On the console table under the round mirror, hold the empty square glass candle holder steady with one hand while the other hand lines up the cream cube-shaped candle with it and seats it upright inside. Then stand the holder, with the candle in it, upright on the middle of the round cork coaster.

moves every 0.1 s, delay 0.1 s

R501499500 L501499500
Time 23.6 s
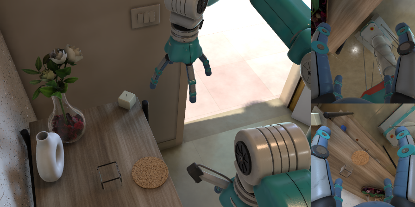C546 R515636396500600500531500405126t500427623i572500623m500572623r428500623e561596450 L533636305500600500469500595126t500573623i573500623m500427623r427500623e554597237

R501495500 L501495500e501494499
R501488500e496500501 L501488500e502482499
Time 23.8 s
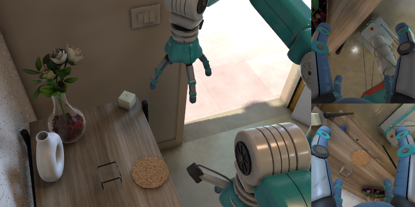C546 R515636396500600500531500405126t500427623i572500623m500572623r428500623e561596450 L533637305501600500469500595126t500573623i573500623m500427623r427500623e554597237

R501480500e494498501 L501480500e503472499
R501477500e495492500 L501477501e503468500
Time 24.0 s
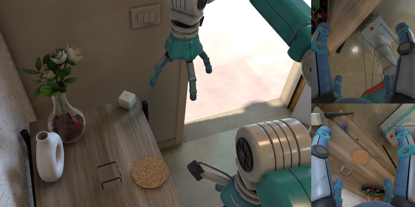C546 R515632396500600500531500405126t500427623i572500623m500572623r428500623e561596451 L533633305500600500469500595126t500573623i573500623m500427623r427500623e554593237

R501479501e497489500 L500479500e503472500
R500485500e497494500 L500485500e502480500
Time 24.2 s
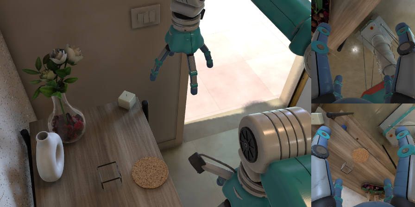C546 R515628396500600500531500405126t500427623i572500623m500572623r428500623e559594451 L533629305500600500469500595126t500573623i573500623m500427623r427500623e555586237

Re497501500 Le501491500
hold
